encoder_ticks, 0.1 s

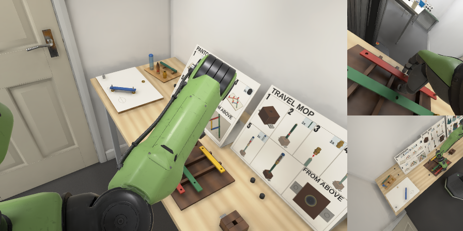R joints -57 133 92 52 42, 411 -334 37, 0 0 -100, -22 98 0, 37, tips 15 21 125, 21 72 126, 4 73 125, -12 73 122. Torso joints 595. Base. Camera -156 -191 755, 74 -23 -64, -30 -96 0
1404,3564,3092,2639,2525,37,15,21,125,21,72,126,4,73,125,-12,73,122,595,0,0,2048

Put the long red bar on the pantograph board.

1400,3564,3092,2636,2522,26,15,28,125,21,66,126,4,67,125,-12,66,122,595,0,0,2048
